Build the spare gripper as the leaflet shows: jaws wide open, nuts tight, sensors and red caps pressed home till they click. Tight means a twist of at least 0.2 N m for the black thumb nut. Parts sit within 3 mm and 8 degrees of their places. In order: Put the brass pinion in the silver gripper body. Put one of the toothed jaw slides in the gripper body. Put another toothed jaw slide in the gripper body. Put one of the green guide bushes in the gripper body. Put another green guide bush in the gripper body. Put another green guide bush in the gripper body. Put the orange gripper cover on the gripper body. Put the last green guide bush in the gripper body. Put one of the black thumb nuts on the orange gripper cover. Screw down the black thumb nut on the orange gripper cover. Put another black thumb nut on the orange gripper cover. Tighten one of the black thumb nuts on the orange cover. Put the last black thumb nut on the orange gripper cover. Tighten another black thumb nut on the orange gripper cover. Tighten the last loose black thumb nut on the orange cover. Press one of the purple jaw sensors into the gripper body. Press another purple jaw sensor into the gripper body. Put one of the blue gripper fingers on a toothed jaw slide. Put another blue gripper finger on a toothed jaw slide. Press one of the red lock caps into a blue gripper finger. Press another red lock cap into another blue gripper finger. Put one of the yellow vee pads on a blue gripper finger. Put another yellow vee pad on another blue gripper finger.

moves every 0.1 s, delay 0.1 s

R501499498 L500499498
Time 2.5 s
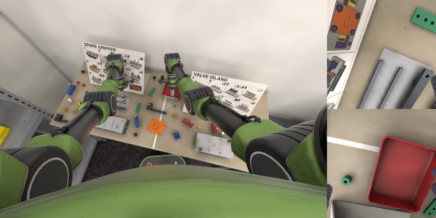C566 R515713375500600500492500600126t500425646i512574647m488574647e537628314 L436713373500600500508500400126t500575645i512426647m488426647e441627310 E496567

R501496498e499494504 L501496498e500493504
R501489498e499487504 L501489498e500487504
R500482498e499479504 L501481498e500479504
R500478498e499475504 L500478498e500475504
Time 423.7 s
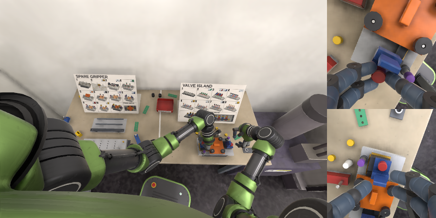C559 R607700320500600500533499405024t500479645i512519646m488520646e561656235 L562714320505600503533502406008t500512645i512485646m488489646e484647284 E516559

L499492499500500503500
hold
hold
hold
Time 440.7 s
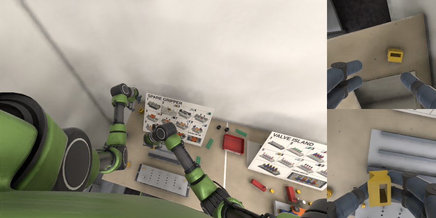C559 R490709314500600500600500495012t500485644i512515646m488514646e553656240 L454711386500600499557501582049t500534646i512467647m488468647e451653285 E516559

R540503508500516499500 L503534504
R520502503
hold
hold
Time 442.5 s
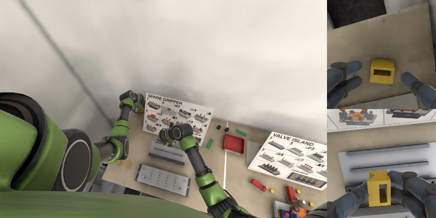C559 R507710318500600499596500473012t500485644i512515646m488514646e557656234 L458733391500600500558500581050t500534646i512466647m488467647e451650294 E516559

L500508499
L500504499
hold
Rt500526487
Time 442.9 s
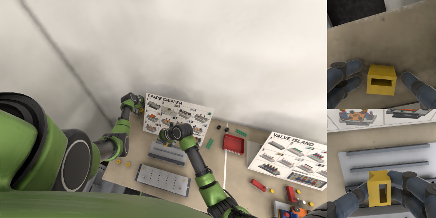C559 R507710318500600499596500473012t500485644i512515646m488514646e557656234 L458738390500600500558501581050t500534646i512466647m488467647e451649296 E516559

hold
Lt500494500i500505500m500506500
hold
Lt500494500i500505500
Lt500494500i500506500m500506500
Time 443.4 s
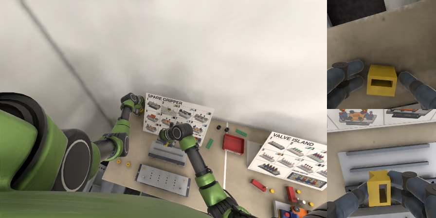C559 R507710318500600499596500473012t500485644i512515646m488514646e557656234 L458738390500600500558500581043t500530646i512469647m488471647e451649296 E516559

Lt500494500i500506500m500506500
Lt500494500i500506500m500506500
Lt500494500i500506500m500506500
Lt500499500i500506500m500501500
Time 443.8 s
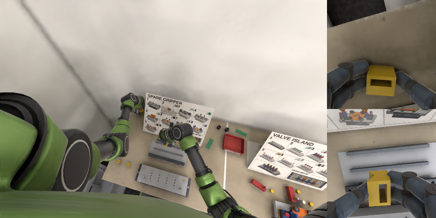C559 R507710318500600499596500473012t500485644i512515646m488514646e557656234 L458738390500600500558500581030t500523646i512476647m488477647e451649296 E516559

Lt500492497i500505498m500506498
Lt500480491i500514495m500516494
Lt500469484i500522491m500524490
Lt500468484i500525490m500527489
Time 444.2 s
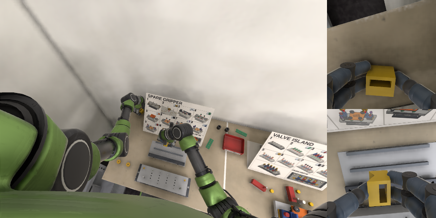C559 R507710318500600499596500473012t500485644i512515646m488514646e557656234 L458738390500600500558501581027t500521645i512478647m488478647e451649296 E516559

Lt500470485
Lt500480491i500507497m500531487
R514496502 L500491499500501500500t500485494i500496502m500531488
R536491508500499500500 L500478499500503500500i500495503
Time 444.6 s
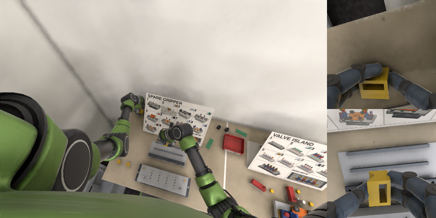C559 R508710318500600499596500473012t500485644i512515646m488514646e557656234 L458737390500600500558501581016t500515643i512492642m488473648e451649296 E516559

R558485514 L500467499500513500500t500485494i500496502
R571483516500498500500 L501463499500527500500
R576481517501498500500 L501463499500539500500t500483493i500498501m500532487
R577481518500497500500t500525488i500476488m500473486 L500464499500545499500t500480491i500501500m500534485
